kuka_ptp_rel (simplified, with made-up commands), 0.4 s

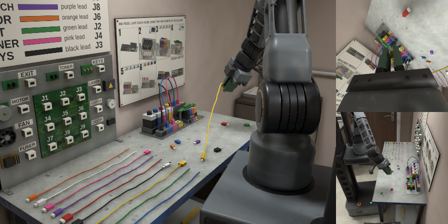R joints 69 22 109 47 33 -151, 307 -443 1018, 51 -22 -83, -56 65 -51, 11. Torso joints 530. Base. Camera 4 689 1301, 42 -85 -32, -90 -44 0

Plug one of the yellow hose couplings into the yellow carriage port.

PTP_REL {A1 -0.14, A2 0.35, A3 -0.53, A4 -0.22, A5 0.05, A6 0.38}
GRIP(0.0)
